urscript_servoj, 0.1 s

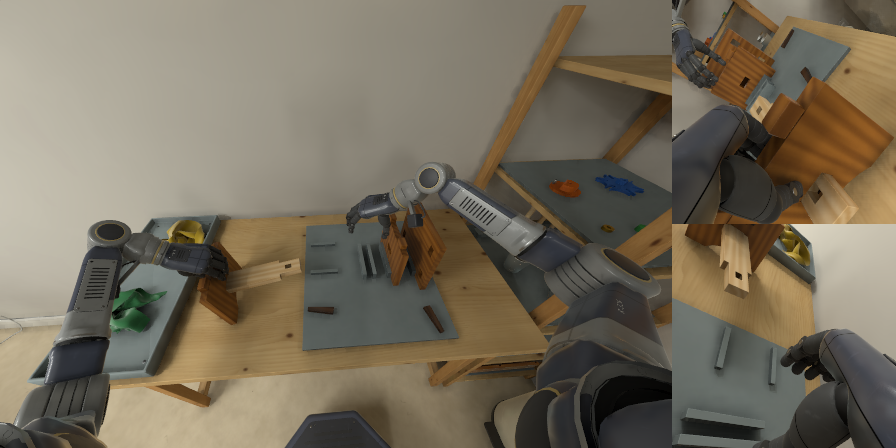R joints 45 78 -79 81 99 -64 -43, 554 -132 1033, 10 3 -99, 32 95 6, 80, tips 15 -1 124, 21 94 126, 4 94 126, -13 95 122, -27 96 107. L joints 57 50 -47 68 89 -105 -101, 483 293 963, 20 -25 -95, 16 96 -22, 12, tips 16 -33 124, 19 -61 127, 3 -58 125, -13 -54 121, -27 -54 110. Torso joints 631. Base. Camera 116 -7 1496, 72 -6 -69, -8 -100 0
servoj([0.7851, 1.3648, -1.3834, 1.4118, 1.7241, -1.1162, -0.7491]) # right
rq_move(43) # right
set_thumb([0.015, -0.001, 0.124]) # right
set_index([0.021, 0.094, 0.126]) # right
set_middle([0.004, 0.094, 0.126]) # right
set_ring([-0.013, 0.095, 0.122]) # right
set_little([-0.027, 0.096, 0.107]) # right
servoj([0.9920, 0.8753, -0.8223, 1.1904, 1.5530, -1.8268, -1.7614]) # left
rq_move(224) # left
set_thumb([0.016, -0.033, 0.124]) # left
set_index([0.019, -0.061, 0.127]) # left
set_middle([0.003, -0.058, 0.125]) # left
set_ring([-0.013, -0.054, 0.121]) # left
set_little([-0.027, -0.054, 0.110]) # left
set_torso([0.631])
set_base([0.000, 0.000, 0.0000])

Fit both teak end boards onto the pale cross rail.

servoj([0.8092, 1.3828, -1.3330, 1.3067, 1.8099, -1.2530, -1.0145]) # right
rq_move(44) # right
servoj([0.9883, 0.8765, -0.8247, 1.1846, 1.5512, -1.8284, -1.7657]) # left
rq_move(254) # left
set_thumb([0.016, -0.062, 0.112]) # left
set_index([0.020, -0.035, 0.115]) # left
set_middle([0.004, -0.053, 0.123]) # left
set_ring([-0.012, -0.052, 0.120]) # left
set_torso([0.630])
set_base([0.000, 0.000, -0.0001])
